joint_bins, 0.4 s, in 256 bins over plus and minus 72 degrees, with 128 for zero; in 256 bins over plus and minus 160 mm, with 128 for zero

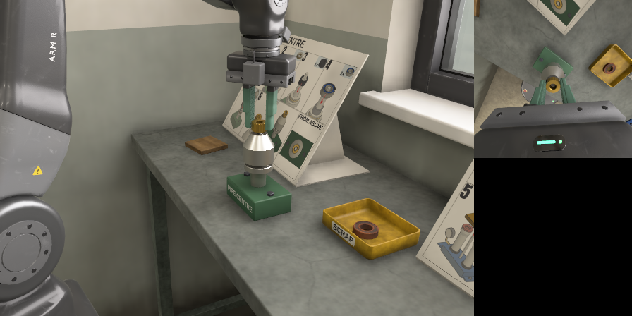R joints -18 24 84 0 71 168, 517 81 166, 0 0 -100, 50 -86 0, 28. Torso joints 380. Base. Camera 28 -523 425, 54 74 -39, 81 -59 0

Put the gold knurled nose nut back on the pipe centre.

128 128 128 128 128 128 87 128 128 128 128
